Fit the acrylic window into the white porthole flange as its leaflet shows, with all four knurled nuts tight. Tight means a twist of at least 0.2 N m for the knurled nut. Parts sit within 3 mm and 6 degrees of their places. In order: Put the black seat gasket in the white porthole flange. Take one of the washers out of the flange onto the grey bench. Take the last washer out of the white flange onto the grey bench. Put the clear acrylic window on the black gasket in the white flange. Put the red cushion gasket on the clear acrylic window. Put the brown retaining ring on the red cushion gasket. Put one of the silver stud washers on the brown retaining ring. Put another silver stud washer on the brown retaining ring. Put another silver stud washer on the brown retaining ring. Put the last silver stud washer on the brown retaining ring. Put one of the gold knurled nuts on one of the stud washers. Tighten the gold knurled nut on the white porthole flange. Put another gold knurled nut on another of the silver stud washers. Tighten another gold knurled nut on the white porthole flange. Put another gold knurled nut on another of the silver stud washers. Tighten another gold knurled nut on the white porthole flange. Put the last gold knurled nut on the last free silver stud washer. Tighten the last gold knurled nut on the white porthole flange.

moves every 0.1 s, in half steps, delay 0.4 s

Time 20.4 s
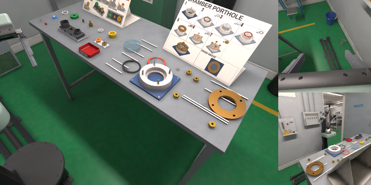C549 R419577329534575444418495443110e310518354

hold
B500497500
B500491500
B500482500
B500473500
B501464500
B501456500
B500449500
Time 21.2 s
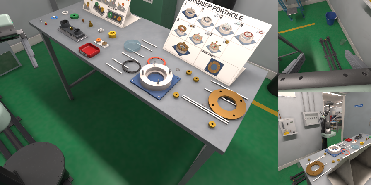C549 R421577327534575443418495443110e312518351

B501444500
B501439500
B500436500
B501434501
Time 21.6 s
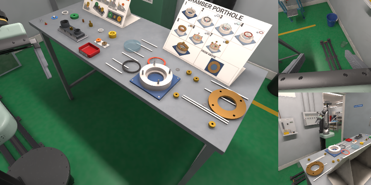C549 R435577314534575444418495443110e327518339

B501432501
B500431500
B501433500
B501436500
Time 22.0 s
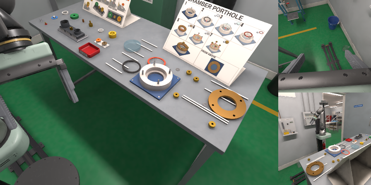C549 R457577296534575444418495443110e348518321

B500440500
B501444500
B501449500
B500456500
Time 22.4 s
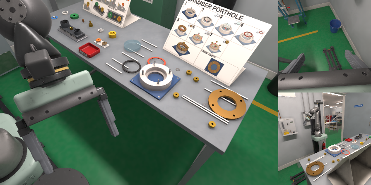C549 R480577277534575444418495443110e370518301

B500464500
B500473500
B500482500
B501490500
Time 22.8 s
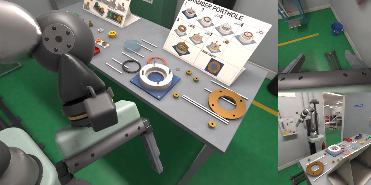C549 R497577262534575444418495443110e388518286

hold
hold
hold
hold
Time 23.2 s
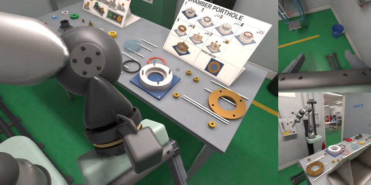C549 R504577256534575444418495443110e395518281

hold
hold
R502500502
R510504511500496502500
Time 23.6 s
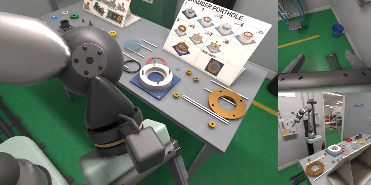C549 R504577256534575444418495443110e394518281

R523508529503488504500
R537514551505480505500
R548520571505474507500
R561526595508466509500
R567534619508460511500
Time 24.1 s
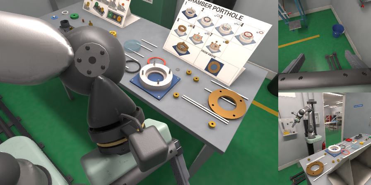C549 R505578258535576445419494441110e397518280

R566540641508454513500
R562548666510450512500
R552554686510446512500
R537562707508442513500e587514548
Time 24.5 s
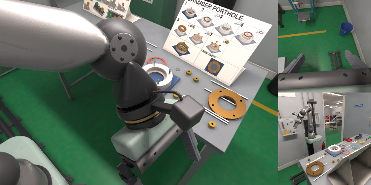C549 R517582276541580457435493425110e409516280

R519568720508440513500e582520565
R496574732508438513500e574528579
R476578729508440511500e563534587
R454580723510442509500e548538593
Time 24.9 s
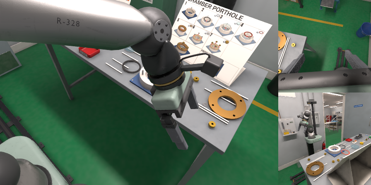C549 R530594313545587479469493405110e429518287

R435580714510444509500e534542596
R420580698507448507500e522546596
R410576675505454505500e509548590
R406572652505458505500e500546583
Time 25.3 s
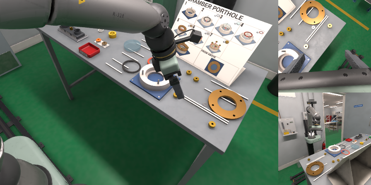C549 R529610362540591503514498401110e443525306

R410564627505462503500e494542572
R418556603505470503500e490536559
R430546579504476501500e490530546
R448532555504482501500e489522532
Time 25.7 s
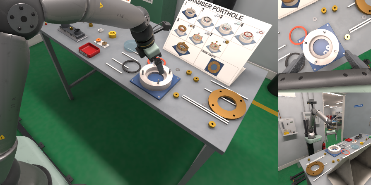C549 R511627404531593520549503413110e446536326

R469518532502490502500
R488506512
hold
R500500500
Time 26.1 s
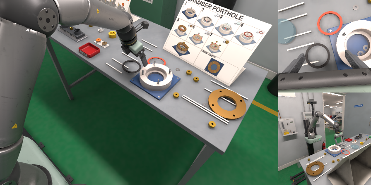C549 R495639425524593529566506426110e444543337

hold
R500502500500500500460
R500518500500498500460
R498538500500498500460
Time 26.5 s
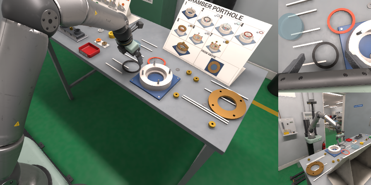C549 R493640428522593530568507427110e444544338

R498544502500500500480
R496536503
R498530500
R500524500
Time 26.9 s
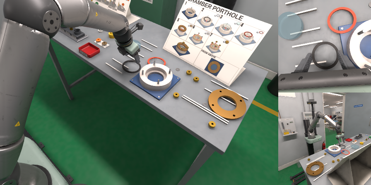C549 R492646428522593530569507428050e445545340

R500518500
R498514500
R498510500
R500506500
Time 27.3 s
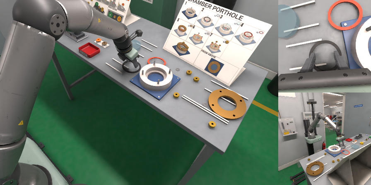C549 R492651428522593530569507428050e446548342

R500504500
hold
hold
hold
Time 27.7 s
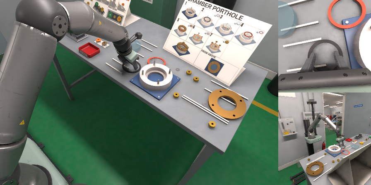C549 R492654428522593530569507428050e446549343

R500500500502504500519
R500500500502508500500
R500500500500510500500
R500494500500508500500
R500474500500504500500
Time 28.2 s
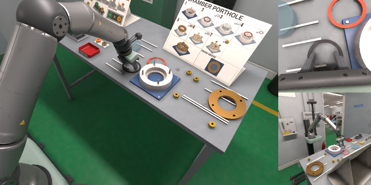C549 R492654428522593530569507428052e446549343

R504448497
R507422495500502500500
R516410487500502498500
R537420469497504496500e494468466
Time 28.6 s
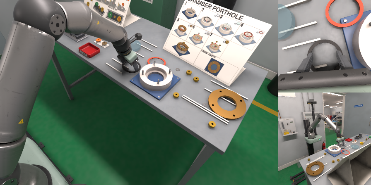C549 R492653428524593529564507423063e444548343

R561444451497506496500e503474467
R575472441499506494500
R582490435499508492500
R582498435499508492500
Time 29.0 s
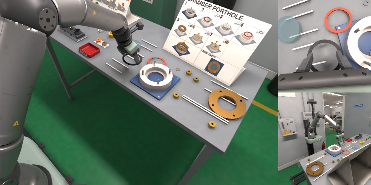C549 R496634425526592528562506422063e442541336

R577502438499506494500
R557510454499506496500
R532520474
R512516490498502498500
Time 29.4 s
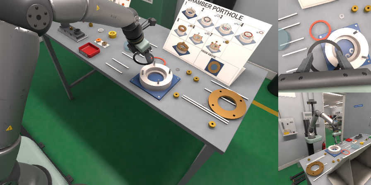C549 R513630411532591526558502419063e446538329

R505506495
R500500500
hold
hold
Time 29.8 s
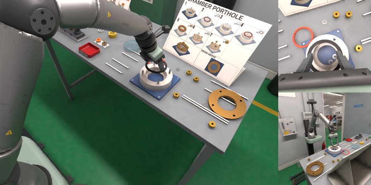C549 R521633404534591524556501417063e449538328

hold
hold
R498498502
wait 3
R500518500
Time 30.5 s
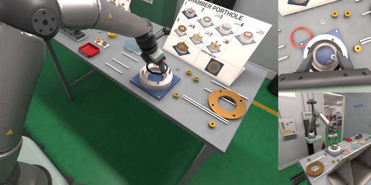C549 R522633403535591524556500417063e449538328

R500534500
R502536500
R500530498
R500524498
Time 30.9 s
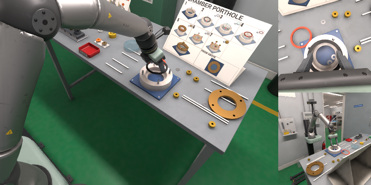C549 R521634404535591524556500417063e449539329

R500518500
R500512500
R500512500
R500510500
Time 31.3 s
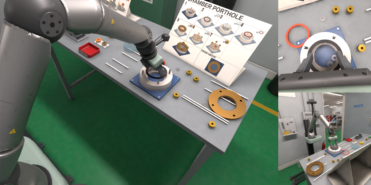C549 R522641403535591523556500417063e451541331

R500508500
R500510500
R500516500
R500518500
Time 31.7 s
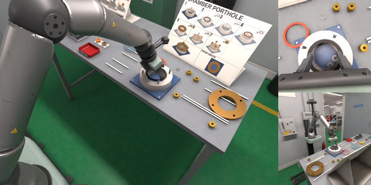C549 R522644404535591524556500417063e452542331

R500514500
R500512500
R500510500
R500508500
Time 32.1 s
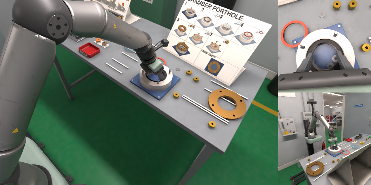C549 R522647404535591524556500417063e452543333

R500506500
hold
hold
R500502500500500500490
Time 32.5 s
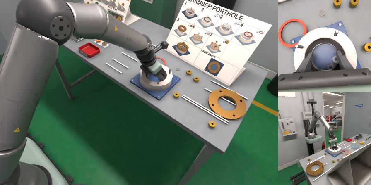C549 R522649404535591524556500417063e453544333

R500502500500500500490
R500502500500500500460
R500500500500500500460
R500500500500500500460
R500500500500500500485
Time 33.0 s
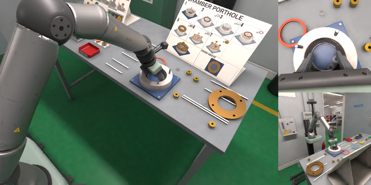C549 R522649404535591523556500417053e453544334

hold
hold
R498500498503498504500
R495500495504496510500
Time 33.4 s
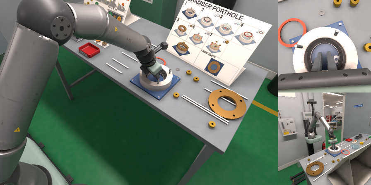C549 R522650404535591523556500417000e453544334

R492500491507496515500
R486500490510496523500e553498451
R486500486510494525500e563502439
R487504486510494525500e565508438
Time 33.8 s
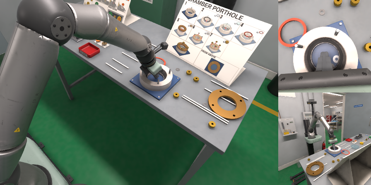C549 R521650403533591525557502418000e455544331

R486504490510496523500e556512448
R490502491507496517500e540512461
R495502495506498511500
R498502498
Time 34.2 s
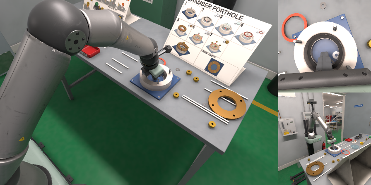C549 R518650401518593532558517420000e467544320

hold
hold
hold
R502504498
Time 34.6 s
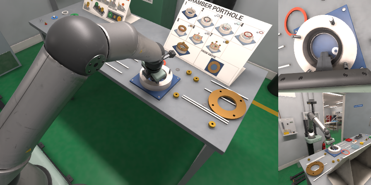C549 R517651399507593537557527422000e472546314

R501508496e509506494
R500508498e511506494
R500506500e510506496
R498506500e510506496
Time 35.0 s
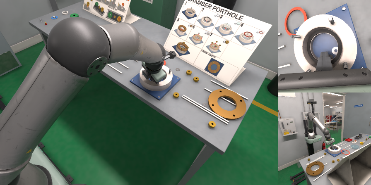C549 R517651399506593537557527423000e472546314

R500508500e510506496
Re506506499
hold
R500508502
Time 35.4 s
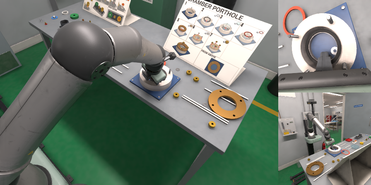C549 R516652399507593537557527423000e474547312

hold
hold
hold
hold
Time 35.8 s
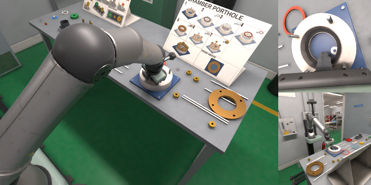C549 R517652399507593537557527422000e475547312

hold
hold
hold
hold
hold
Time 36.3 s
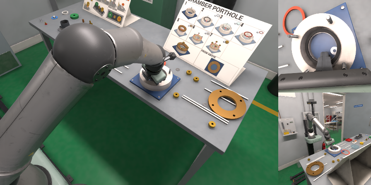C549 R517652399507593537557527422000e475547312

hold
hold
hold
hold
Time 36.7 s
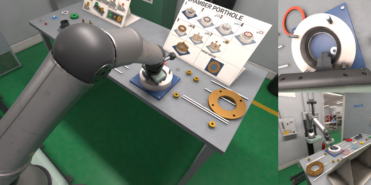C549 R517652399507593537557527422000e475547312

hold
hold
hold
hold
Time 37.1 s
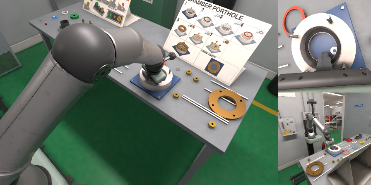C549 R517652398507593537557527422000e475547312

hold
hold
hold
hold
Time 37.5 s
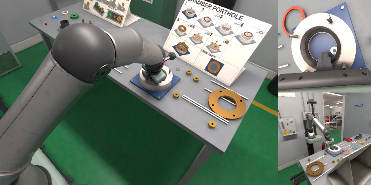C549 R517652398507593537557527422000e475547312

hold
hold
hold
hold
